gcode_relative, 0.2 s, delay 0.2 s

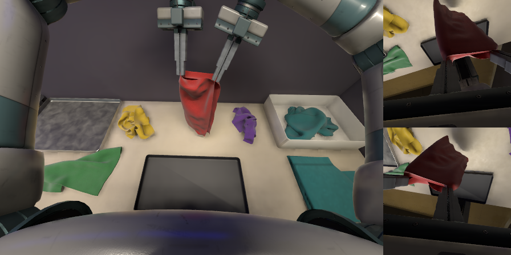R 525 -70 398, -29 32 -90, -22 -94 -27, 2. L 549 51 400, -49 2 -87, -17 -98 7, 2. Base. Camera 129 2 678, 56 2 -83, 3 -100 0

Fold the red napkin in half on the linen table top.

T1 G91 G1 X-7.8 Y-7.0 Z0.4 A-0.6 B0.4 C-6.5 S0.0
T2 G91 G1 X7.1 Y-13.1 Z-0.5 A-2.3 B-0.7 C-7.3 S2.8
